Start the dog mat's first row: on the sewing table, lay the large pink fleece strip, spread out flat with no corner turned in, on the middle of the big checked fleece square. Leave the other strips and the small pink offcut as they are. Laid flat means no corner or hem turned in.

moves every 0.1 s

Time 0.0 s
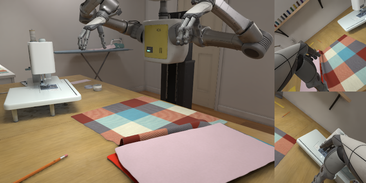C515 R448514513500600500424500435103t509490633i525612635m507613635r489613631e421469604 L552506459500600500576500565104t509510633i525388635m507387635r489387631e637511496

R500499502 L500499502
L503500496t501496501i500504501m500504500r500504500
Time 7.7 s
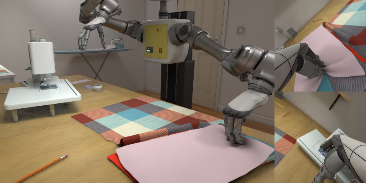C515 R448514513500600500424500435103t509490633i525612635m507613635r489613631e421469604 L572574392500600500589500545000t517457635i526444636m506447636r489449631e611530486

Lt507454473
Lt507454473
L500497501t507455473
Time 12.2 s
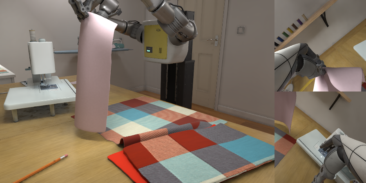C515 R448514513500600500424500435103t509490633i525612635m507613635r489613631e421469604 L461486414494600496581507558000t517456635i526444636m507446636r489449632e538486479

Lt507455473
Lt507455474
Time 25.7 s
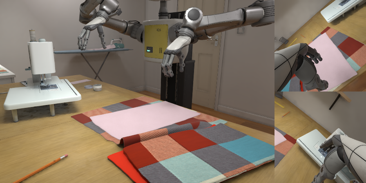C515 R448514513500600500424500435103t509490633i525612635m507613635r489613631e421469604 L540538475512599508581486558064t512489634i525409635m506409635r488408631e643477503

L500497500
hold
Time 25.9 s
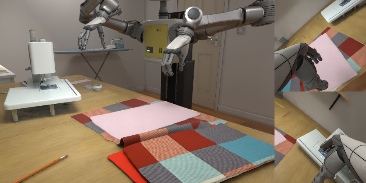C515 R448514513500600500424500435103t509490633i525612635m507613635r489613631e421469604 L540537475512599508581486558064t512489634i525409635m506409635r488408631e643477503

hold
hold
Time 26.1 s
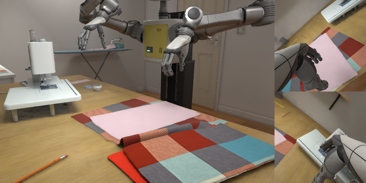C515 R448514513500600500424500435103t509490633i525612635m507613635r489613631e421469604 L540537475512599508581486558064t512489634i525409635m506409635r488408631e643477503

L500499502
hold
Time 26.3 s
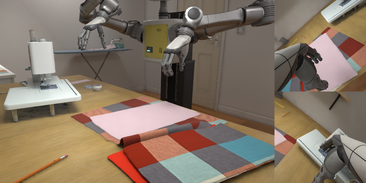C515 R448514513500600500424500435103t509490633i525612635m507613635r489613631e421469604 L540537475512599508581486558064t512489634i525409635m506409635r488408631e643477503

hold
hold
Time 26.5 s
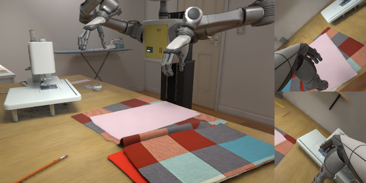C515 R448514513500600500424500435103t509490633i525612635m507613635r489613631e421469604 L540537475512599508581486558064t512489634i525409635m506409635r488408631e643477503

hold
hold
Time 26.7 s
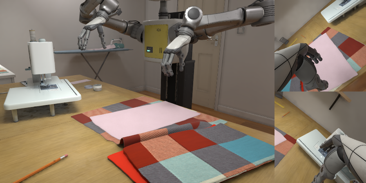C515 R448514513500600500424500435103t509490633i525612635m507613635r489613631e421469604 L540537475512599508581486558064t512489634i525409635m506409635r488408631e643477503

done
